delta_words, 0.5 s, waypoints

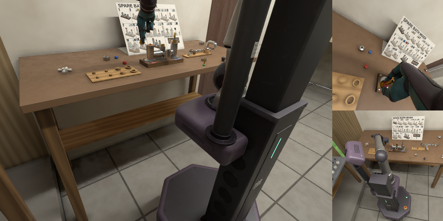R -100 172 876, 0 100 -1, -25 1 97, 6, tips 15 31 124, 16 60 125, 7 45 63, -10 42 56, -22 42 51. Base. Camera 1151, 3 53 85, 100 -5 0

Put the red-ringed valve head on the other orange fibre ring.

R right 34 down 2 away 68 tipaway 1 ccw 10 close 6t502518493i503483493m500499501r500500500l500500500 B500500500
